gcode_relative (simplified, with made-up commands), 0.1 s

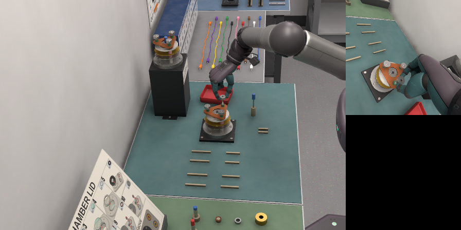R 557 -85 146, 0 0 -100, 83 56 0, 8, tips 16 29 124, 16 60 125, 7 45 62, -10 43 56, -22 42 50. Base. Camera 308 1378 1180, 23 -77 -60, -97 -23 -8

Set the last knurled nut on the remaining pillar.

G91 G1 X0.3 Y-0.5 Z-0.5 A0.0 B0.0 C0.0 S0.0
